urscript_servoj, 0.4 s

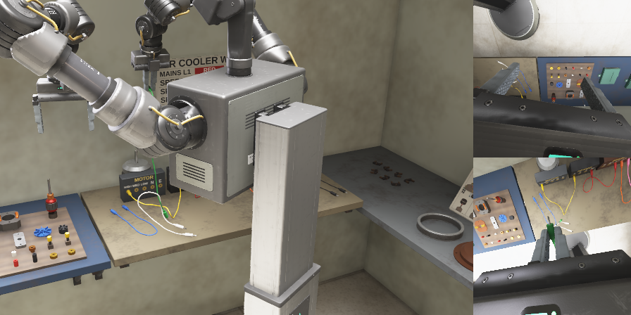R joints 139 10 -113 109 -70 29 31, 486 -110 499, 21 -11 -97, -46 -89 0, 11. L joints 154 45 -121 134 -73 42 133, 359 302 506, 0 0 -100, 64 77 0, 110. Torso joints 864. Base. Camera -736 1063 969, 55 -74 -39, -80 -60 2
servoj([2.4181, 0.1782, -1.9716, 1.9004, -1.2300, 0.5144, 0.5490]) # right
rq_move(230) # right
servoj([2.6820, 0.7817, -2.1114, 2.3336, -1.2786, 0.7412, 2.3220]) # left
rq_move(0) # left
set_torso([0.864])
set_base([0.000, 0.000, 0.0000])

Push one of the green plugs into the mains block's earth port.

servoj([2.4750, 0.1744, -1.9965, 1.8719, -1.2108, 0.5687, 0.5059]) # right
rq_move(239) # right
set_base([0.000, 0.000, -0.0001])
